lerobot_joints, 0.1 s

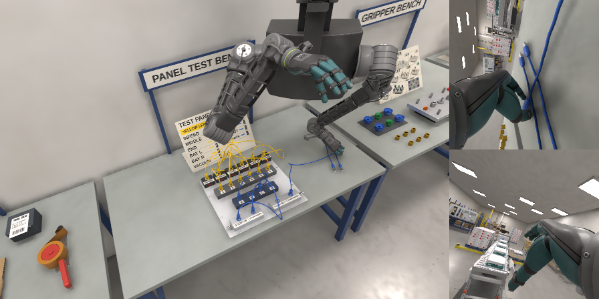R joints 59 12 -35 133 28 -82 47, 439 58 738, 47 60 -65, 63 28 72, 96, tips 15 -12 123, 21 106 124, 4 106 125, -13 107 122. L joints -48 19 -56 84 -59 -100 107, -147 235 13, -37 56 -74, -83 -56 0, 15, tips 14 -26 124, 15 -68 125, 6 -43 74, -10 -41 66. Torso joints 565. Base. Camera 1067 -33 1109, -70 -24 -68, -25 97 -9
{"right_j1.pos": 59.2, "right_j2.pos": 11.8, "right_j3.pos": -34.6, "right_j4.pos": 133.1, "right_j5.pos": 27.6, "right_j6.pos": -81.9, "right_j7.pos": 47.1, "right_grip.pos": 100, "right_thumb_x.pos": 15.0, "right_thumb_y.pos": -12.0, "right_thumb_z.pos": 123.1, "right_index_x.pos": 21.1, "right_index_y.pos": 105.7, "right_index_z.pos": 124.2, "right_middle_x.pos": 4.0, "right_middle_y.pos": 106.2, "right_middle_z.pos": 125.3, "right_ring_x.pos": -12.5, "right_ring_y.pos": 106.7, "right_ring_z.pos": 121.6, "left_j1.pos": -47.9, "left_j2.pos": 19.0, "left_j3.pos": -56.3, "left_j4.pos": 84.4, "left_j5.pos": -59.0, "left_j6.pos": -100.3, "left_j7.pos": 106.7, "left_grip.pos": 15, "left_thumb_x.pos": 14.3, "left_thumb_y.pos": -26.0, "left_thumb_z.pos": 124.3, "left_index_x.pos": 15.0, "left_index_y.pos": -68.0, "left_index_z.pos": 125.3, "left_middle_x.pos": 6.2, "left_middle_y.pos": -43.3, "left_middle_z.pos": 74.0, "left_ring_x.pos": -9.9, "left_ring_y.pos": -40.5, "left_ring_z.pos": 66.1, "t1.pos": 565.2, "forward.pos": 0.0, "left.pos": 0.0, "turn_left.pos": 0.0}

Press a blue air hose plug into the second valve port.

{"right_j1.pos": 59.2, "right_j2.pos": 11.8, "right_j3.pos": -34.6, "right_j4.pos": 133.1, "right_j5.pos": 27.6, "right_j6.pos": -81.9, "right_j7.pos": 47.1, "right_grip.pos": 100, "right_thumb_x.pos": 14.9, "right_thumb_y.pos": -11.9, "right_thumb_z.pos": 123.1, "right_index_x.pos": 21.1, "right_index_y.pos": 105.6, "right_index_z.pos": 124.3, "right_middle_x.pos": 3.9, "right_middle_y.pos": 106.2, "right_middle_z.pos": 125.3, "right_ring_x.pos": -12.6, "right_ring_y.pos": 106.7, "right_ring_z.pos": 121.6, "left_j1.pos": -48.1, "left_j2.pos": 19.2, "left_j3.pos": -56.3, "left_j4.pos": 84.8, "left_j5.pos": -59.0, "left_j6.pos": -100.3, "left_j7.pos": 106.7, "left_grip.pos": 10, "left_thumb_x.pos": 15.2, "left_thumb_y.pos": -31.0, "left_thumb_z.pos": 124.3, "left_index_x.pos": 14.9, "left_index_y.pos": -63.0, "left_index_z.pos": 125.3, "left_middle_x.pos": 5.9, "left_middle_y.pos": -43.8, "left_middle_z.pos": 73.6, "left_ring_x.pos": -9.8, "left_ring_y.pos": -40.6, "left_ring_z.pos": 65.5, "t1.pos": 565.0, "forward.pos": 0.1, "left.pos": 0.0, "turn_left.pos": 0.0}
